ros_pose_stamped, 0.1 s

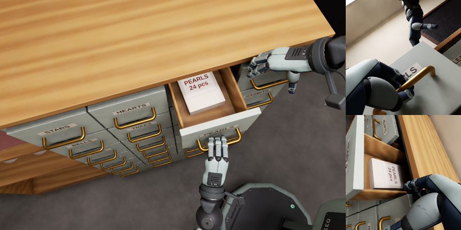R 416 -241 158, 0 0 -100, 100 0 0, 81, tips 13 -10 103, 18 89 104, 3 89 105, -11 90 102. L 457 -94 40, 38 -90 -22, -8 20 -98, 0, tips 14 -37 102, 18 -46 105, 4 -36 101, -10 -41 102. Camera 466 83 641, 21 -28 -94, -87 -49 -5
right_pose: {position: {x: 0.4163, y: -0.2415, z: 0.1582}, orientation: {x: -0.708, y: -0.707, z: 0.000, w: 0.001}}
right_gripper: {position: 0.0806}
right_thumb: {thumb_x: 0.0125, thumb_y: -0.0103, thumb_z: 0.1033}
right_index: {index_x: 0.0178, index_y: 0.0890, index_z: 0.1043}
right_middle: {middle_x: 0.0033, middle_y: 0.0895, middle_z: 0.1053}
right_ring: {ring_x: -0.0106, ring_y: 0.0899, ring_z: 0.1022}
left_pose: {position: {x: 0.4573, y: -0.0937, z: 0.0396}, orientation: {x: -0.155, y: 0.766, z: -0.611, w: 0.125}}
left_gripper: {position: 0.0000}
left_thumb: {thumb_x: 0.0135, thumb_y: -0.0372, thumb_z: 0.1015}
left_index: {index_x: 0.0182, index_y: -0.0461, index_z: 0.1055}
left_middle: {middle_x: 0.0041, middle_y: -0.0363, middle_z: 0.1008}
left_ring: {ring_x: -0.0103, ring_y: -0.0406, ring_z: 0.1022}

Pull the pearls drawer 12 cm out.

right_pose: {position: {x: 0.4160, y: -0.2412, z: 0.1585}, orientation: {x: -0.707, y: -0.707, z: 0.000, w: 0.000}}
left_pose: {position: {x: 0.4568, y: -0.0934, z: 0.0391}, orientation: {x: -0.155, y: 0.767, z: -0.610, w: 0.125}}
left_gripper: {position: 0.0169}
left_thumb: {thumb_x: 0.0125, thumb_y: -0.0212, thumb_z: 0.1035}
left_index: {index_x: 0.0182, index_y: -0.0561, index_z: 0.1055}
left_middle: {middle_x: 0.0032, middle_y: -0.0523, middle_z: 0.1038}
left_ring: {ring_x: -0.0103, ring_y: -0.0556, ring_z: 0.1022}
